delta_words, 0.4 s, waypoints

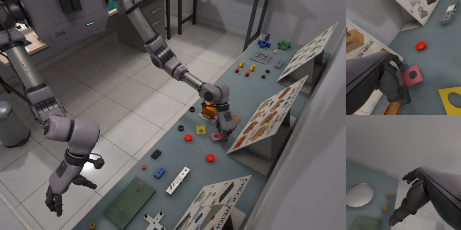R -311 681 298, 6 99 -9, -76 -2 -65, 96, tips 15 -12 123, 26 105 124, 5 106 125, -16 106 122, -40 102 103. L 217 897 696, -1 100 0, -34 0 94, 23, tips 14 -20 109, 23 -72 110, 5 -44 64, -12 -41 57, -28 -39 52. Base. Camera 1720, -2 73 68, 100 2 0

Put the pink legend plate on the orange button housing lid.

R right 0 L left 8 up 35 away 23 ccw 25 close 15t504479493i499520491m500499499r500498499l500499499 B500500500
